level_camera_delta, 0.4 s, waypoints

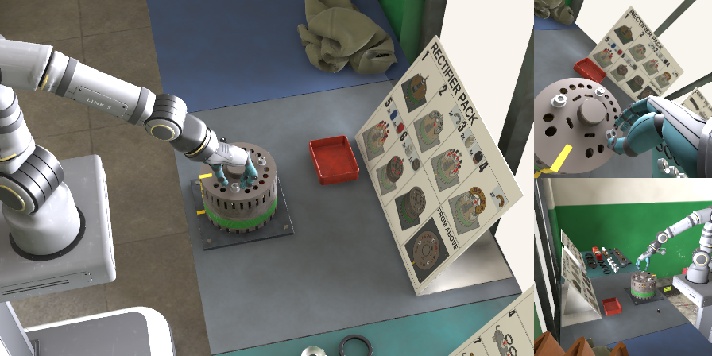R -86 1134 955, 0 100 0, 100 0 1, 21, tips 13 22 105, 20 56 105, 5 56 105. Base. Camera 1279, -2 76 65, 100 2 0

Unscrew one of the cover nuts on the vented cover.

R500500501500591500499t500500500i500500500m500499500
